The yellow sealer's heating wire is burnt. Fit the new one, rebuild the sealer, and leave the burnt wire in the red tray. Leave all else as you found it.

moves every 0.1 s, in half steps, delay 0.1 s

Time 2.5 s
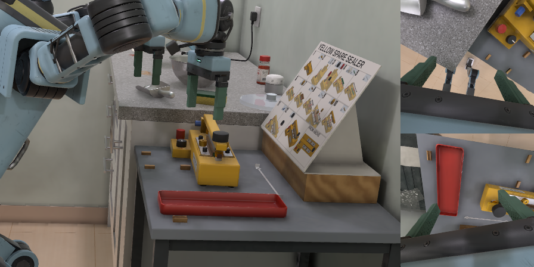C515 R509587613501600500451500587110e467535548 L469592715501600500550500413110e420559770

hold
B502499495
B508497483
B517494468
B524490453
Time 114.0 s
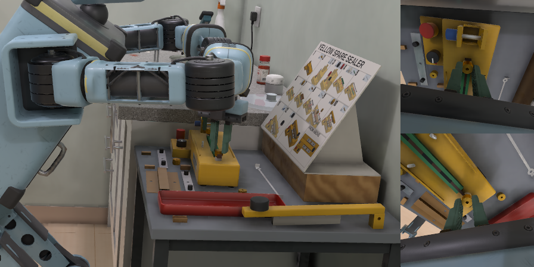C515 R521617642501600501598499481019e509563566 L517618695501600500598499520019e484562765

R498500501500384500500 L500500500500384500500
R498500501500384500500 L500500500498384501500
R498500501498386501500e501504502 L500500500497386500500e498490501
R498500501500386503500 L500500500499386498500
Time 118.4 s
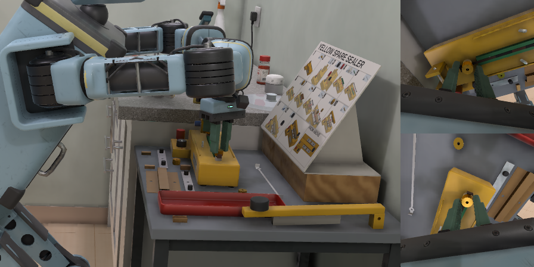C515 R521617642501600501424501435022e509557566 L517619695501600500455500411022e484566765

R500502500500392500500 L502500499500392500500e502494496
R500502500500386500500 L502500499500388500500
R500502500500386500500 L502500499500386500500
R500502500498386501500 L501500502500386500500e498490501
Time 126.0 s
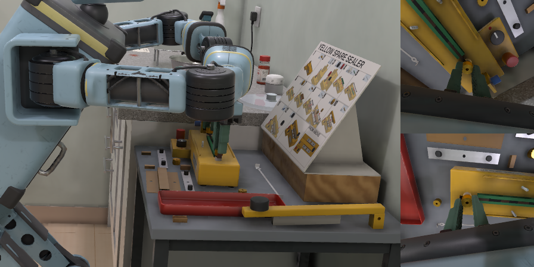C515 R521617642500600501451500587019e510567566 L517618695501600499421501562019e483558765

R497494500500388500500 L500496500500386500500
R500496500500408500500 L500496500500408500500
R500498500500452500500 L500498500500454500500
hold
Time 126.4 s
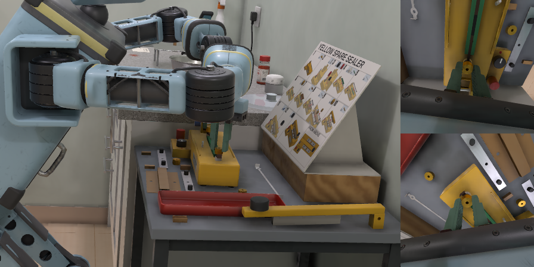C515 R521616642501600501405500531019e510568566 L517617695501600500400501493019e483556764

hold
R500498500 L500498500
R500496500 L500494500
R500490500 L500490500
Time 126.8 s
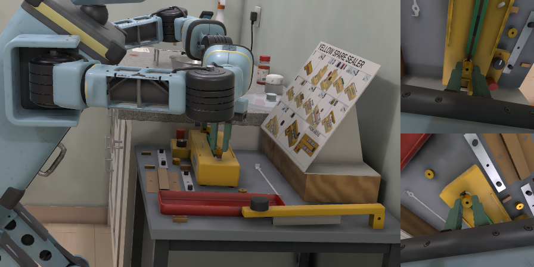C515 R521616642501600501405500531019e510568566 L517617695501600500400501492019e483555764

R500486497500502500500 L498484504
R502484483500512500500 L496468524
R502486465500528500500 L492450548
R505506439500558500500e479500445 L489442581
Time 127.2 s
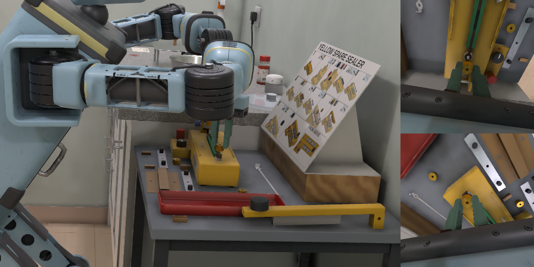C515 R522613640501600501407500537019e509566565 L516612699502600500400502492019e481554766

R505532421498584501500e469508427 L486446609501500502500
R505560427498598501500 L487468601500500503500
R505576442498596501500 L491490574
R502574465500572500500 L497500541
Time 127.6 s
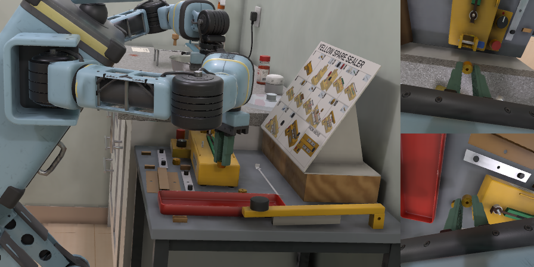C515 R523622625500600500447500585019e504569552 L513602719501600499400501492019e467552779

R501560486502546499500 L500500513
R500544497500522500500
R500528500
R500516500
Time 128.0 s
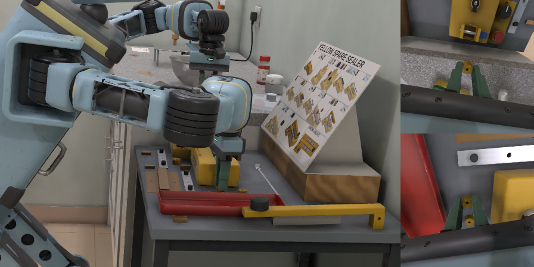C515 R523634622500600501475499597019e502576548 L513602722500600500400500492019e464553782

R500510500
hold
hold
R500502500500502500515
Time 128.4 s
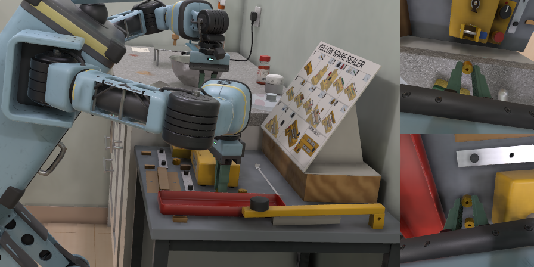C515 R523635622500600501475499597019e502577548 L513602722501600500400501492019e464553782

R500500500500502500511
R500492500
R500480500500502500500
R500458500500522500500e500474497
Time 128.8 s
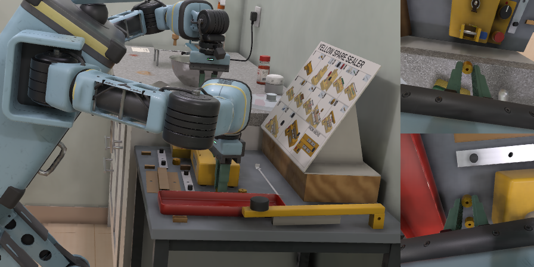C515 R523634622500600501476499597019e502577548 L513603722500600500400500492019e464553782

R500438503500544500500
R500424516500562500500
R498420535500576500485
R496440568500584500500e528460557
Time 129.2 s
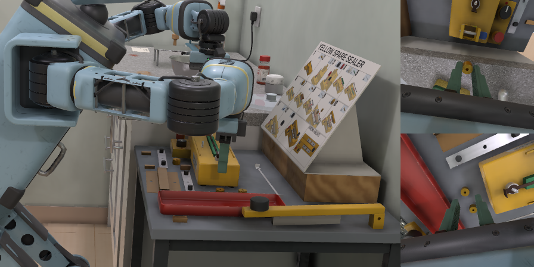C515 R523620624500600501512499599023e503570549 L513602722500600500400500492019e464554782

R494464598500590500500
R491484613500592500500
R491492618500594500500
R492496617500594500500
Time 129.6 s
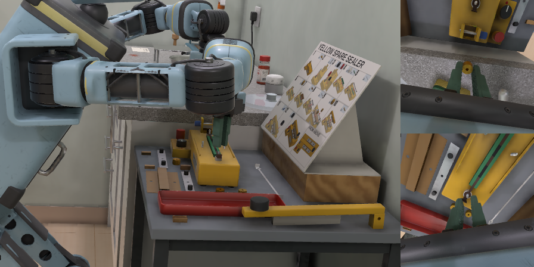C515 R521613645500600501572499570015e510564566 L513603722500600500400500492019e464553782

R492500610500590500500e515486604
R493510586502572499500
R495518558502552499500
R499518527502528499500
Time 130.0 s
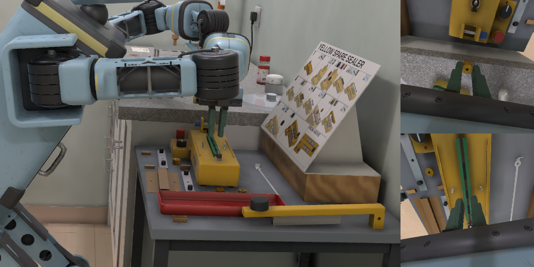C515 R519615667500600501599500513015e513562591 L513603722500600500400500492019e464554782

R499514508500510500500 L500500500
R500508500
hold
hold
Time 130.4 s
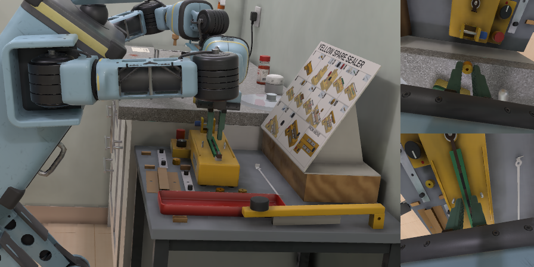C515 R519616668500600500600500509015e513563592 L513603722501600500400500492019e464554782

hold
R500506500
R500514500502500499500
R502516499
R502512499
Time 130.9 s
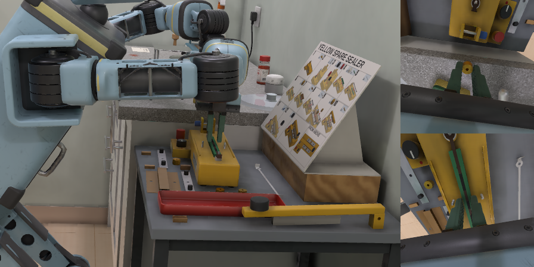C515 R519619668500600501600500509015e513564591 L513603722500600500400500492019e464554782

R500508500
R498506501
hold
R500500500500498500485
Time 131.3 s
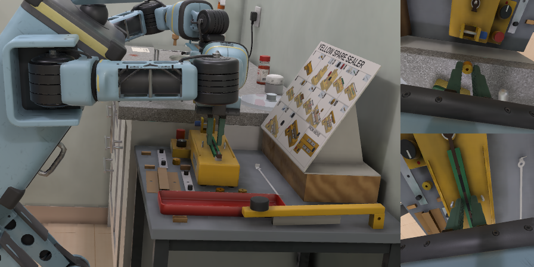C515 R519620668500600501600500509015e513565591 L513603722500600500400500492019e464554782

hold
hold
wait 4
R500498500
R500494500
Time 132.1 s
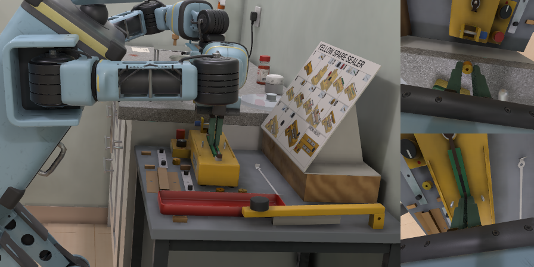C515 R519620668500600501600500510004e513565591 L513603722501600500400500492019e464554782

R500492500
R500490500
R500488500
R500488500
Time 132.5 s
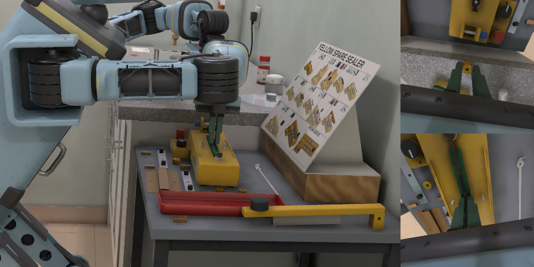C515 R519618668500600501600500510004e513564591 L513603722501600500400500492019e464554782

R500490500
R500488500
R500488500
R500492500
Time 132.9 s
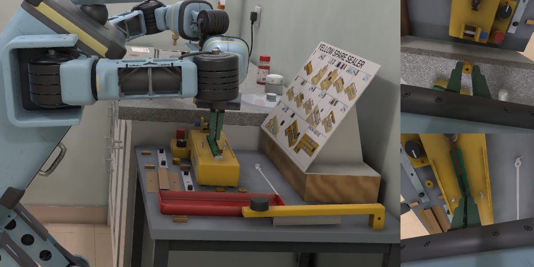C515 R519615668500600501600500510004e513563591 L513603722500600500400500492019e464554782

hold
hold
hold
R502488483500508500500
R503478462500520500500
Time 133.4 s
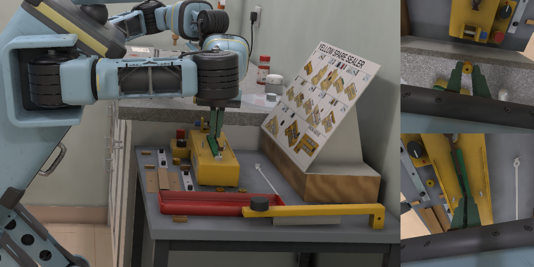C515 R519615668500600501600500509004e513562590 L513603722500600500400500492019e464554782

R502484429500540500500
R502500401500558500500
R505510383498568501500e479498388
R506514377500574503500e469498386
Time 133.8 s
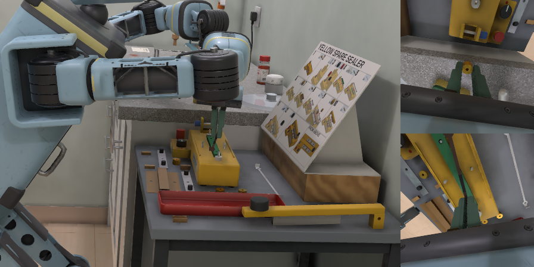C515 R520612654501600501598499481004e512561577 L513603722501600499400501492019e464554782

R504514378498574501500
R504514378498574501500
R504514375498576501500
R503516377498574501500
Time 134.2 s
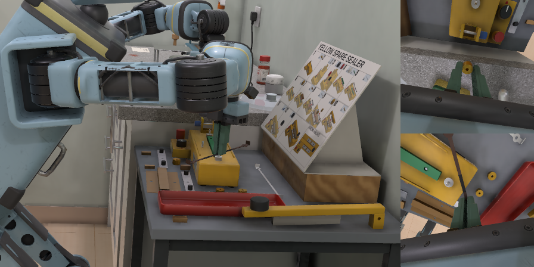C515 R521616624500600501568501427004e501563546 L513603722501600499400500492019e464554782

R503522384498572501500
R504530397500566500500e438514430
R503542428500550500500e455514451
R501548463499530498500 Le499494498
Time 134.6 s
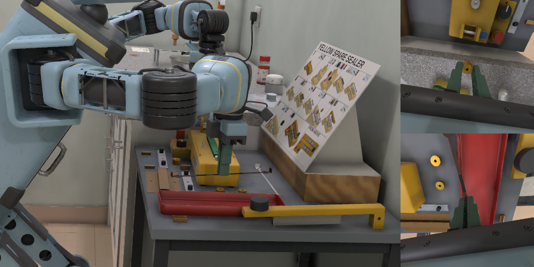C515 R522620602500600501527501404004e490566532 L513602722501600500400500492019e464553782

R499536486
R503514497500502500500
R500510500
R501502502500500500500
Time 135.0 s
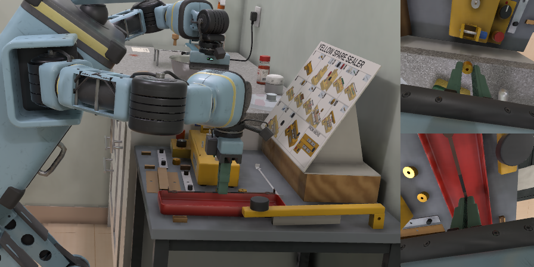C515 R523628597500600501514501401004e487567529 L512603722500600500400500492019e464553782

hold
hold
R498512501
R498524501500498500500
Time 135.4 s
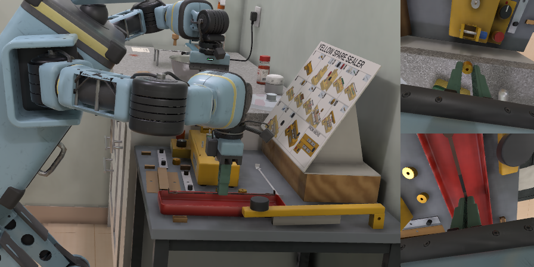C515 R523629597500600501514501401004e487568529 L513603722501600500400500492019e464553782

R500528500
R500526500
R500522500
R500518500
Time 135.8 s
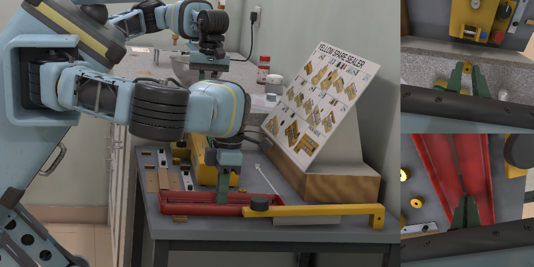C515 R523634598500600501515501401004e488570529 L513603722501600500400500492019e464553782

R500512500
R500508500
hold
hold
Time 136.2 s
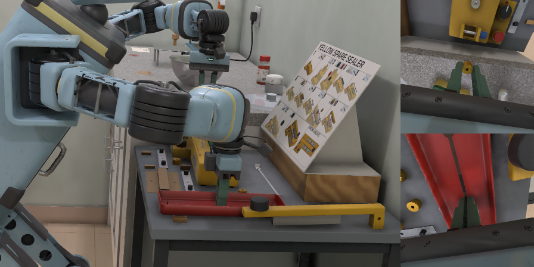C515 R523636598500600501515501401004e488571530 L513603722501600500400500492019e464553782

R500498500
R500498500500500500514
R500498500500500500511
hold
hold
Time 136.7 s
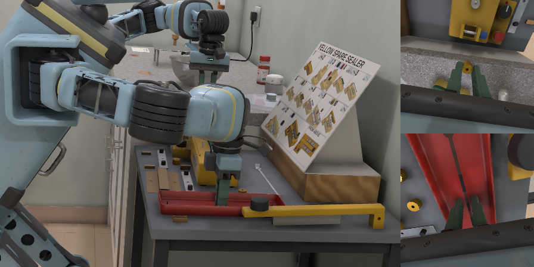C515 R523636598500600501515501401015e488571530 L513603722500600500400500492019e464553782

hold
R500494500
R500486500
R500472500
R501458502500496500540
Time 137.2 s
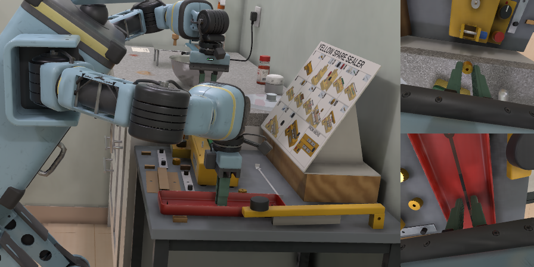C515 R523635598500600501515501401015e488571529 L513603722500600500400500492019e464553782

R504442512500480500540
R510436528500464500536
R526448561500448500500
R539470592500438500500
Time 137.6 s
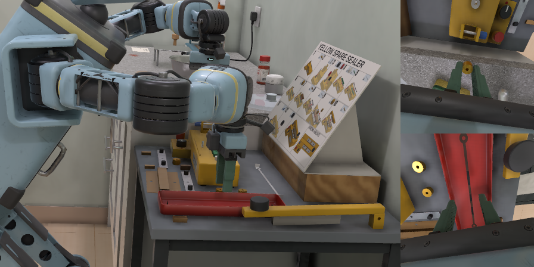C515 R524622602501600501533501406057e492565535 L512602722501600500400500492019e464553782

R546488610498434501500
R548496619500432500500e570490611
R548500619502432499500
R548500619502432499500
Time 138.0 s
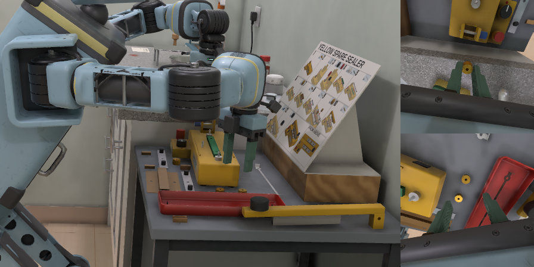C515 R534619626500600500575500434058e507564558 L513603722500600500400500492019e464552782

R549502620500430500500
R549504620500430497500
R543518607500434497500
R536534589502440499500
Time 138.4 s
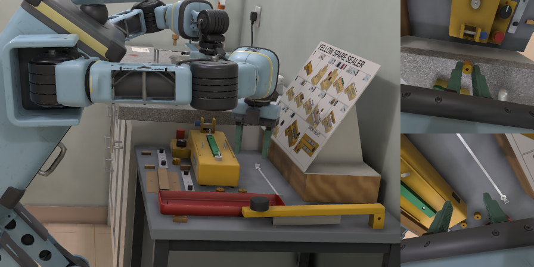C515 R544619652500600500598500480058e513566585 L513603722500600500400500492019e464552782

R524550555502450499500
R513556526502462499500
R507542505502480499500
R503522500
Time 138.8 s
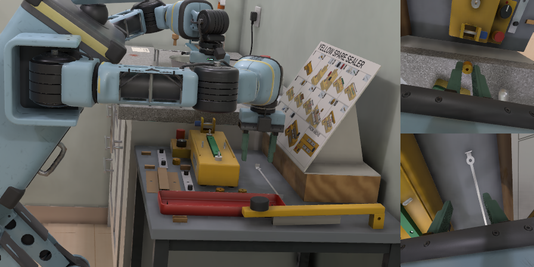C515 R548630663500600501599500514058e513572594 L513603722500600500400500492019e464553782

hold
hold
hold
R502516499
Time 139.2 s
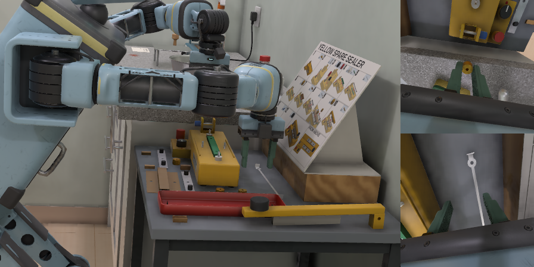C515 R548631663500600501599500515058e513572594 L513603722501600500400500492019e464553782

R503532500
R501532502
R500518500
R498510501
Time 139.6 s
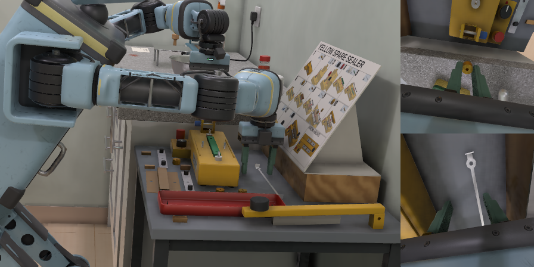C515 R548636663500600501599500515058e513575595 L513603722500600500400500492019e464553782

R500506500
hold
R500504500499500498460
R500504500499500498460
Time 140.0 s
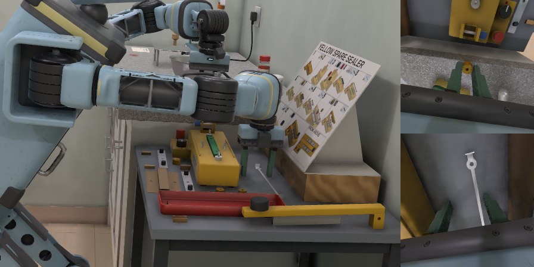C515 R548637663500600501599499515051e513576595 L512603722501600500400501492019e464553782

R500504500500500500460
R503504500500500500463
hold
hold
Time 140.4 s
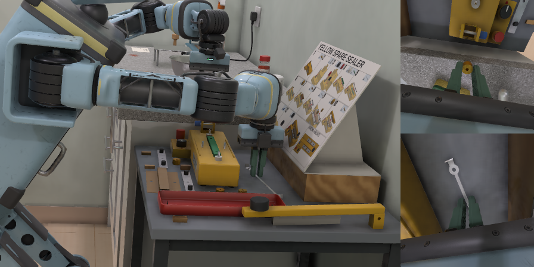C515 R548637663500600501599500515004e513576595 L513603722500600500400500492019e464553782

hold
hold
R500498500
R500490500 L500500500
R500468500
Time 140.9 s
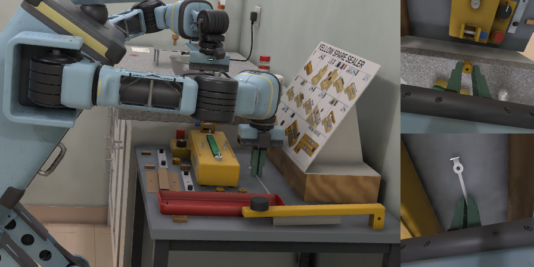C515 R548637663501600501599499515004e513576595 L513603722500600500400500492019e464553782

R494446502500502500500
R479428512500504500500
R459422523500504500500
R433434539500504500500e496456508
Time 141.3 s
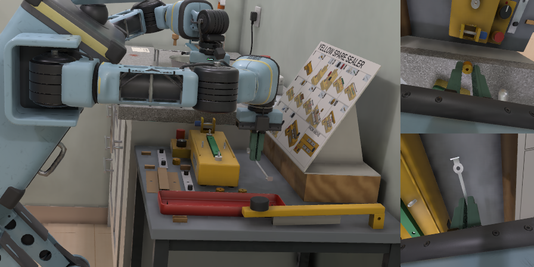C515 R543622666501600501599499513004e513568594 L513603722500600500400500492019e464553782

R415452548500504500500
R408464552498504501500
R414474549500504503500
R432490540
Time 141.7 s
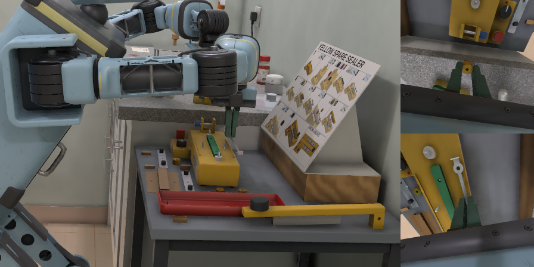C515 R527614675501600500599499510004e512562598 L512603722500600500400500492019e464553782

R452504526500502500500
R474510513
R493510503
R500508500
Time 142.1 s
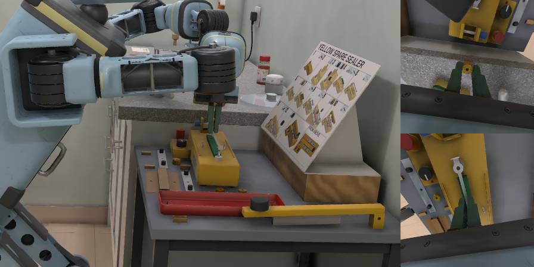C515 R518615679501600500600499509004e512562603 L512603722501600500400500492019e464553782

hold
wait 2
R500502503
R500504503497500500500
R500510503
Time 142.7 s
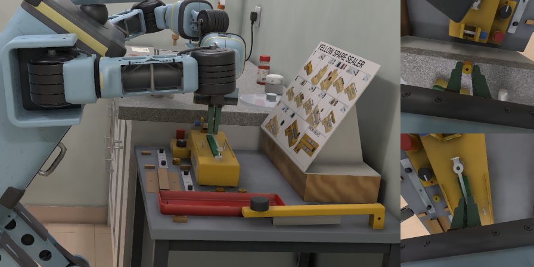C515 R518616680501600500600499509004e512562603 L512603722501600500400500492019e464553782

R501514502
R500514500
R500510500
R500508500
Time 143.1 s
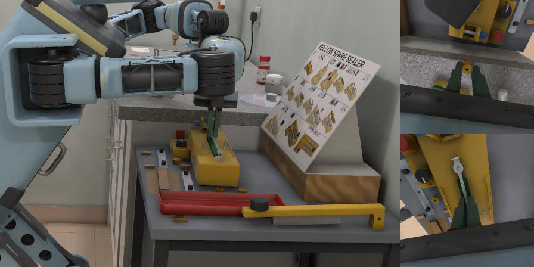C515 R518618680501600499600499509004e512564604 L512603722501600500400500492019e464553782

R500508500
R500506500
hold
hold
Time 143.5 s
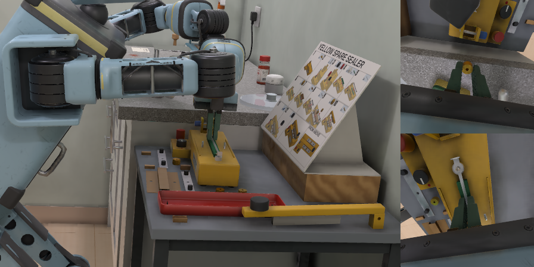C515 R518620680501600499600499509004e512564604 L512603722501600500400500492019e464553782

R500500500500500500514
R500500500500500500512
hold
hold
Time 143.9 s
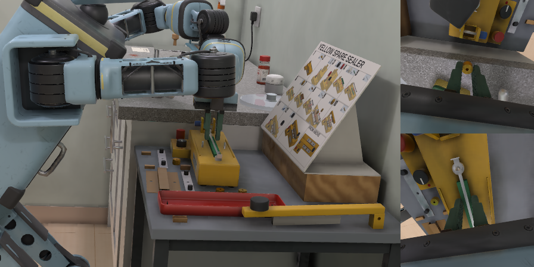C515 R518620680501600499600499509018e512564604 L512603722500600500400500492019e464553782

R500496500 L500496500
R500490500 L500490500
R501480486500494500514 L501486492
R503470462500482500500 L502486477
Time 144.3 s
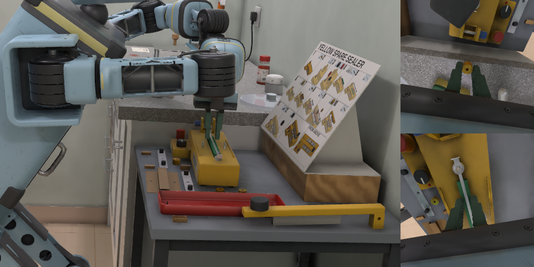C515 R518619680501600499600499509016e512564604 L512602722500600500400500492019e464552782

R506472428501468502500 L505496452
R508486393501458502500 L509518428
R511496370501452502500 L512538413
R510500363500448503500e482504367 L512548410
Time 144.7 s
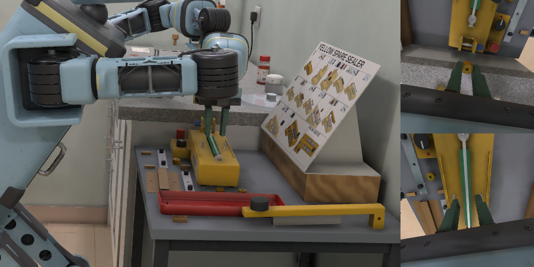C515 R519614661501600500594499535030e512563581 L514603710500600500400500492019e474551773

R508502364498448501500e472506373 L509548423
R508504364500448500500e459508371 L506546447
R508522380500450500500 L504536471500500497500
R507550407498456501500 L501520489
